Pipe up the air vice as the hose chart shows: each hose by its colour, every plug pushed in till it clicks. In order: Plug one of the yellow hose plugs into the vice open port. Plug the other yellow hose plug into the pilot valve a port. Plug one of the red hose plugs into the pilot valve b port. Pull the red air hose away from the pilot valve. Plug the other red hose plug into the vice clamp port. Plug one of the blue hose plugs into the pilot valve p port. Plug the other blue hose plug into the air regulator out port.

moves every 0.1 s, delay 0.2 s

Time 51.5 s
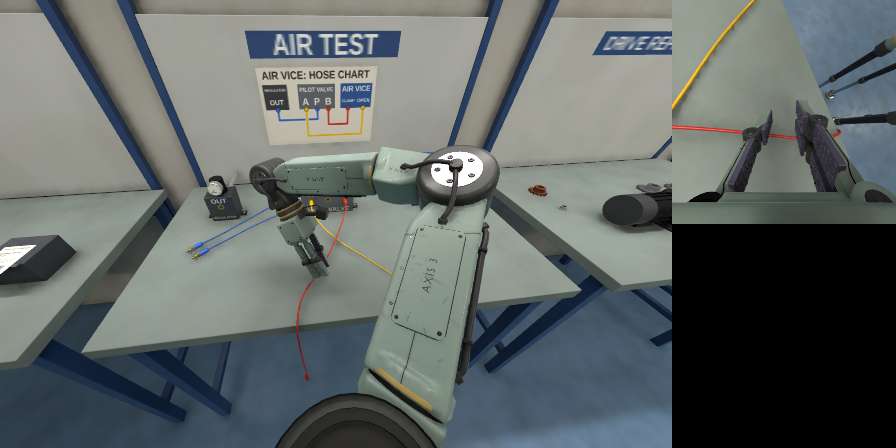C540 R490611341544585470478478405030e542541318 E511540

R495497492502482504500e506500496
R494496492501482504500
R494496491501482504500
R494497491501482504500
R495497491501482504500
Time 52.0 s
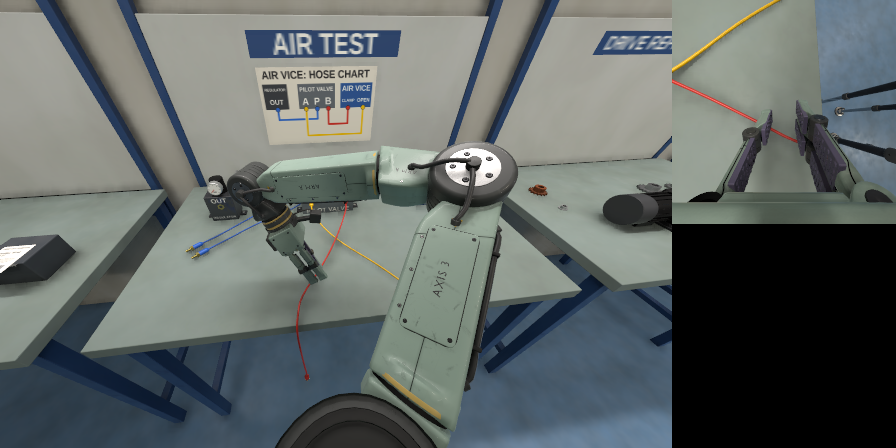C540 R486609336545589490517481403030e544540316 E511540

R495498491500482504500
R495498491499482504500
R495498491499482504500
R495498491499482504500e510508498
R494499492499481505500
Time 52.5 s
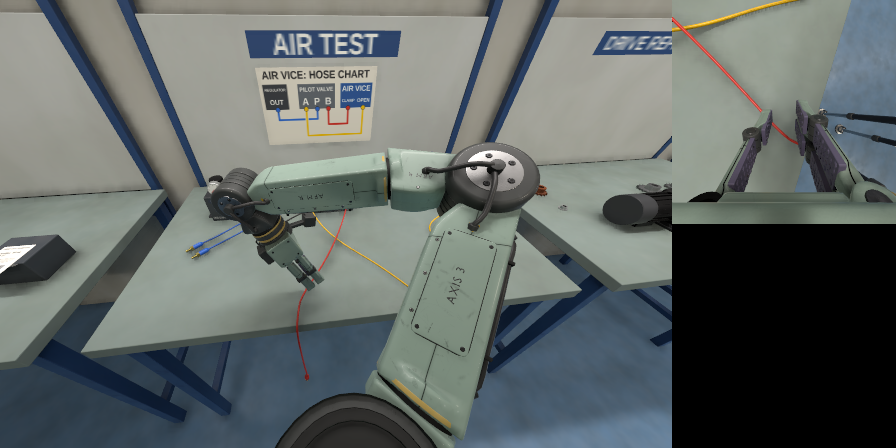C540 R484607331539592505549484415030e549540314 E511540

R494499492499482504500
R495499492499482504500
R495499492498482504500
R495500492497482504500
R495500492497482503500
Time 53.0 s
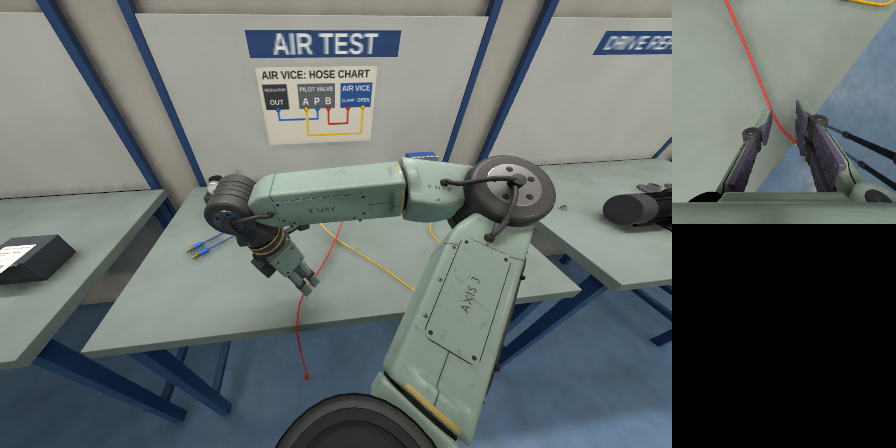C540 R481606327528595515577488437030e554545312 E511540

R495500492497482503500
R495501492497482503500
R495502493497482503500e507517502
R495503494497482503500
R495505494497482503500e507512499
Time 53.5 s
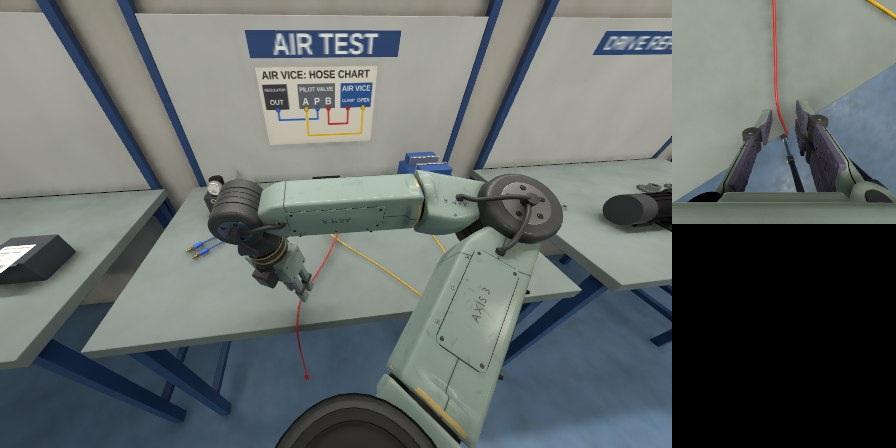C540 R478607323517597518593490464030e558552312 E511540

R496506494496482502500e507498493
R497507495496483502500e506501494
R498507497497486502500e506510498
R499508499498490501500e505510500
R499507499498494501500e503508500
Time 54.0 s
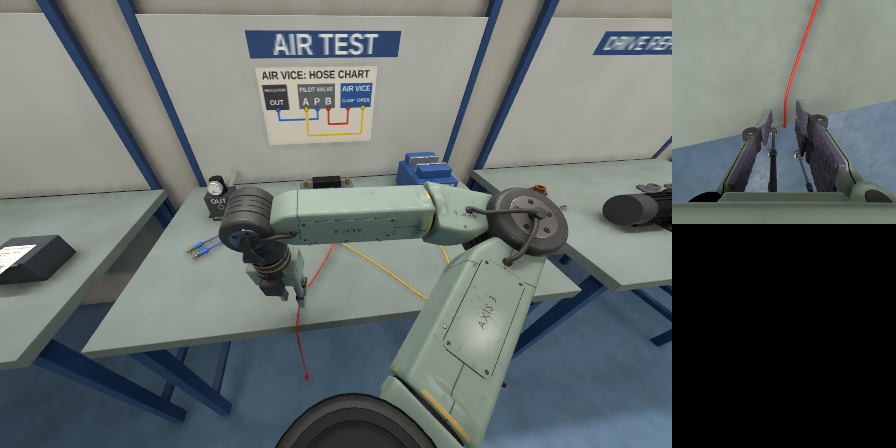C540 R476610320507598516600493497030e562556311 E511540

R500504500
R500502500500499500500
hold
R500500500
R501500500500501500494
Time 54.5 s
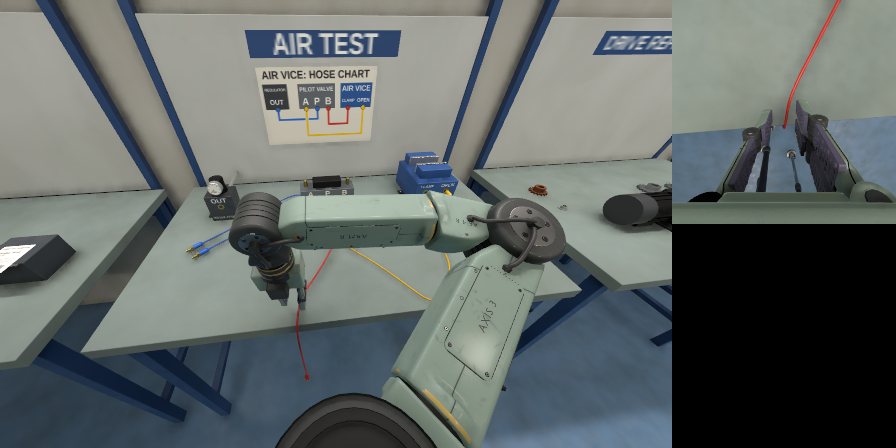C540 R476612320505599514600494506030e563558311 E511540

R502503500500502500500
R503507500500505500500
R503513500500509500500
R504517500500511500500
R503518499500508500500
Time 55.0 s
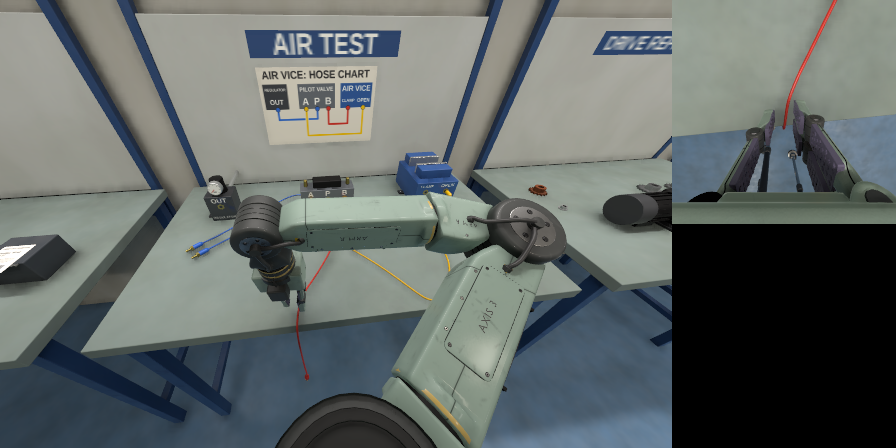C540 R477614320506599514600494500024e563558310 E511540

R502517499500504500500
R501513499
R500509499
hold
R500501500
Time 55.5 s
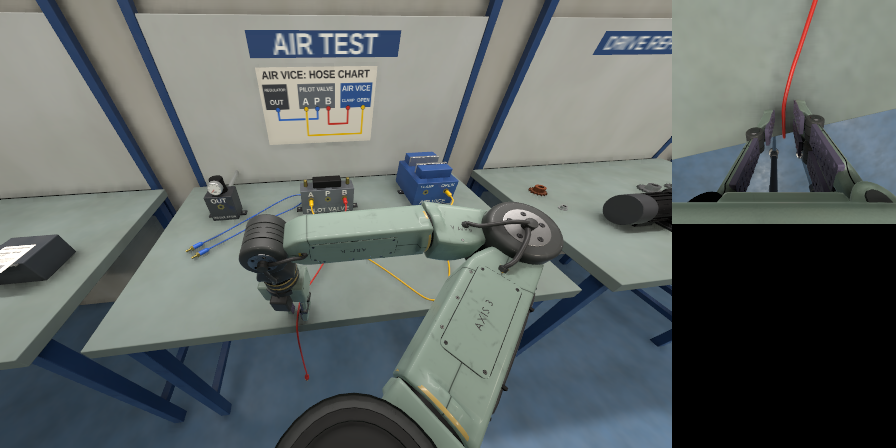C540 R478623319508599513599494490024e564561311 E511540

R500501500500501500476
hold
R500501500500500500500
hold
hold
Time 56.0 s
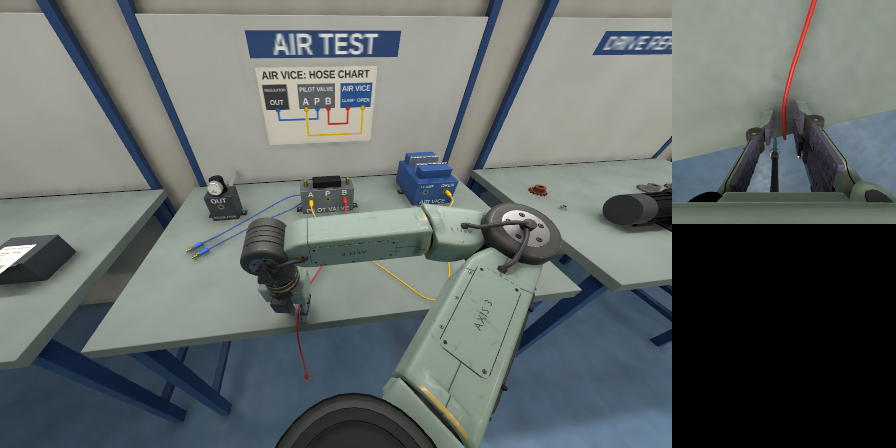C540 R478623319507599513599494489024e564561311 E511540

hold
hold
hold
hold
hold
hold
